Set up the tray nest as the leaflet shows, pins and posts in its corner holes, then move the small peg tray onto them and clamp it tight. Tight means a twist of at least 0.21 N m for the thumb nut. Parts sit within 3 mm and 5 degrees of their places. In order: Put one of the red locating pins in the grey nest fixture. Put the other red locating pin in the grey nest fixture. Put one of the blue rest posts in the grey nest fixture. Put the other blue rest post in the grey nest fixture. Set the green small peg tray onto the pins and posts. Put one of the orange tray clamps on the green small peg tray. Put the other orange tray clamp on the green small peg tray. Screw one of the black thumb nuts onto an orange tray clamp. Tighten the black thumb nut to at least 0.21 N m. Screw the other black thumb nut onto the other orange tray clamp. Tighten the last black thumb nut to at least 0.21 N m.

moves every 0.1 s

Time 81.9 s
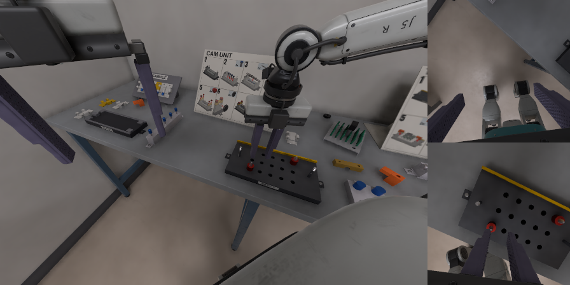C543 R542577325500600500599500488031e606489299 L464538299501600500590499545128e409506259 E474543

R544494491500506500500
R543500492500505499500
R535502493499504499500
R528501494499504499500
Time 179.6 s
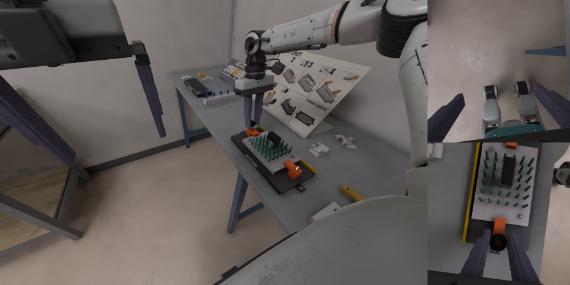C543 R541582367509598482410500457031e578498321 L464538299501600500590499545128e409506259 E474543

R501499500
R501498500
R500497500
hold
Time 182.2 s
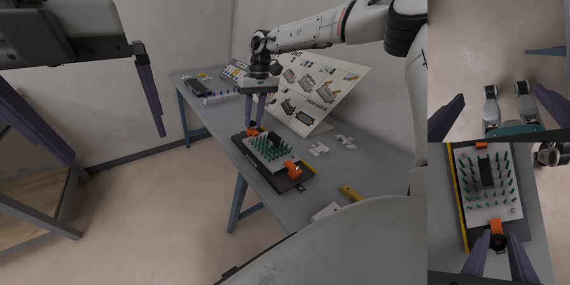C543 R540582368501598480400500492031e580498321 L464538299501600500590499545128e409506259 E474543

R499502500499518500500
R499502500499517500500
R500502500500517500500
R500502500501517500500
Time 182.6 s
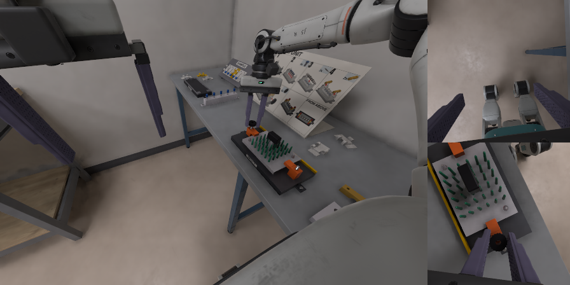C543 R540582368496598480402500518031e582498320 L464538299501600500590499545128e409506259 E474543

R500502500500517500500
R500502500499518500500
R500502500500518500500
R500502500500517500500
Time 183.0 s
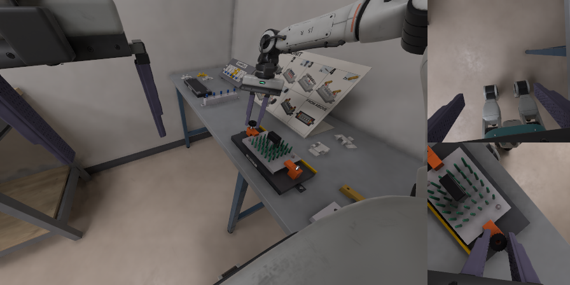C543 R540582369491598482409499542031e584496318 L464538299501600500590499545128e409506259 E474543

R499502500500517500500e508503498
R499502500499517499500e511506499
R499502501500517500500
R500502501500517500500
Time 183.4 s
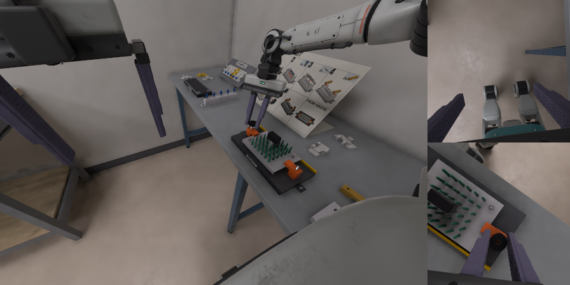C543 R540582369487598485423500564031e588497317 L464538299501600500590499544128e409506259 E474543

R500502500500518500500
R500502500500518500500
R500502500499517500500
R500502500499517500500
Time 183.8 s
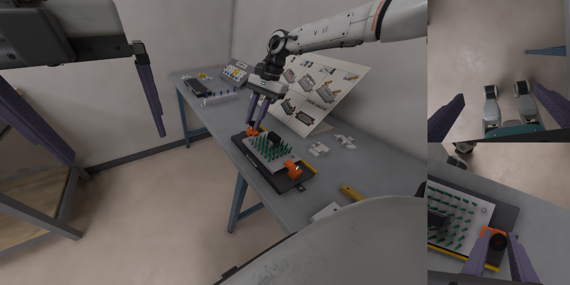C543 R540582370483598489442500581031e590496315 L464538299501600500590499545128e409506260 E474543

R500502500500517500500
R500502500500517500500
R500502500500517500500
R500502500499517500500
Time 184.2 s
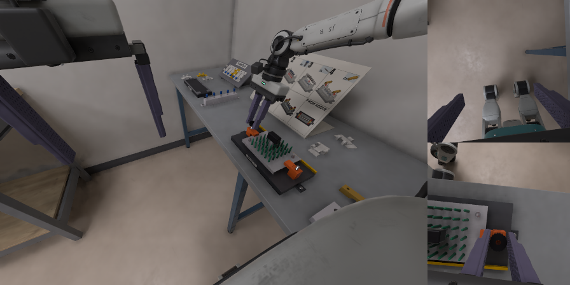C543 R540582370481598494464499593031e592493313 L464538299501600500590499545128e409506259 E474543

R500502500499517500500
R500502500500518499500e503496496
R500502500500518499500
R500502500499517500500e507502497
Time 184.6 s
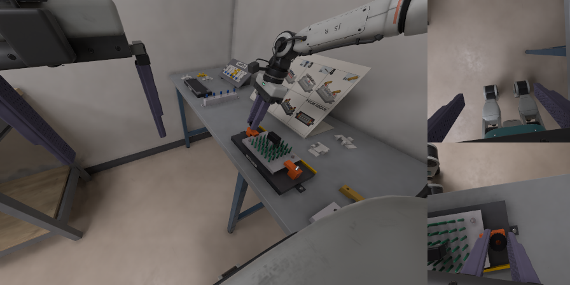C543 R540583371480598499490499599031e593491310 L464538299501600500590499544128e409506260 E474543

R500502500499517500500
R500502500500517500500
R501502500500517500500
R501502500499517500500e502498496
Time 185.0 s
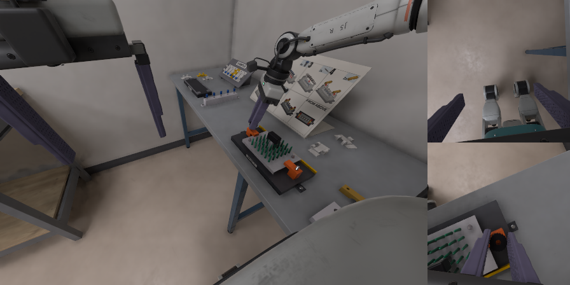C543 R541582371480598504515499599031e594490308 L464538299501600500590499545128e409506259 E474543

R501502500499517500500e504501498
R500502501500517500500
R500502500500517500500
R500502500500517500500
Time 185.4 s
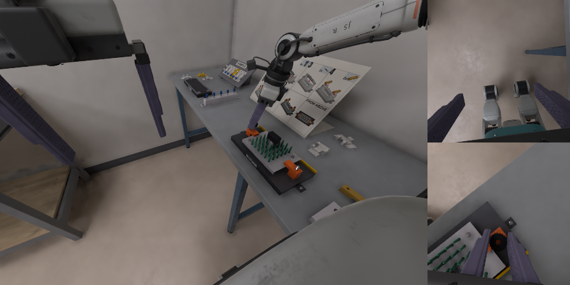C543 R541582371481598509540499592031e594488307 L464538299501600500590499544128e409506260 E474543

R500502500499517500500
R500502500499518500500e493493497
R500502500500516500500
R501502500500510500500
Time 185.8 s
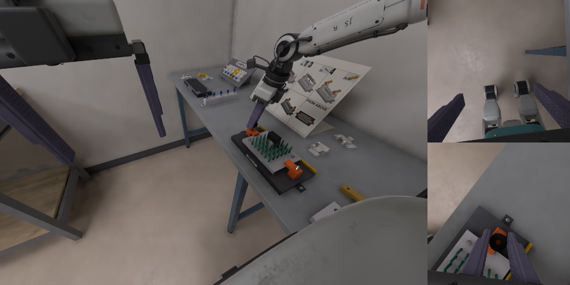C543 R542582371484598513561500579031e592484305 L464538299501600500590499545128e409506259 E474543

hold
hold
R500501500
R500500500
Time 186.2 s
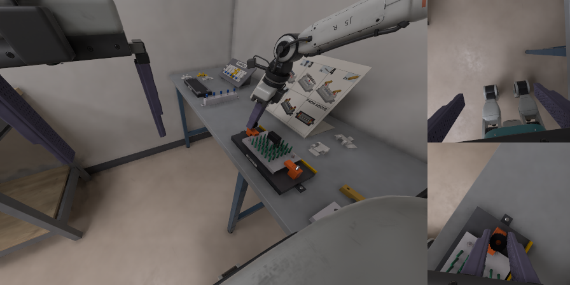C543 R542582371484598513564500577031e591484305 L464538299501600500590499545128e409506259 E474543

R500499500
R500498500
hold
R500498500
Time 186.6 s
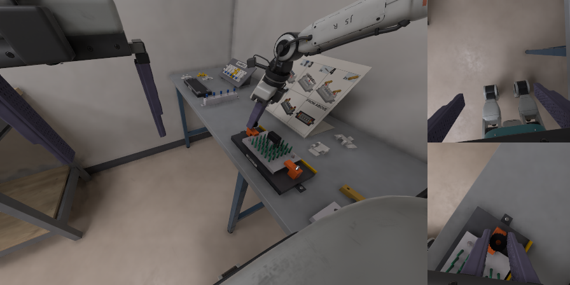C543 R542582371484598513564500577031e591483304 L464538299501600500590499545128e409506259 E474543

hold
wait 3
R499501501
hold
R499501501
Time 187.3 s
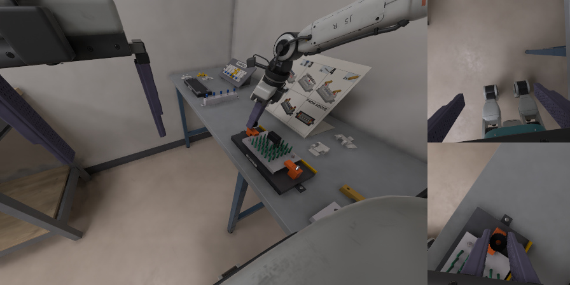C543 R542582372484598513564500577031e591483305 L464538299501600500590499545128e409506259 E474543

hold
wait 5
R500501500
hold
R501502500
